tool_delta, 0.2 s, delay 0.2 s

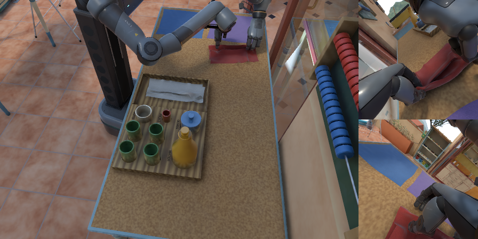R 196 796 1059, 0 100 3, 14 -3 99, 36, tips 17 13 123, 25 65 125, 6 65 125, -13 40 67. L 352 808 1031, -1 100 1, 13 -1 99, 0, tips 23 -39 124, 24 -55 123, 6 -49 120, -13 -40 67. Base. Camera 836, 0 81 59, 100 0 0

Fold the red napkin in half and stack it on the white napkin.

R501502511509499501500t500500500i500500500m500500500r500500500 Lt501495499i499506498m500500500r500500501 B500500500
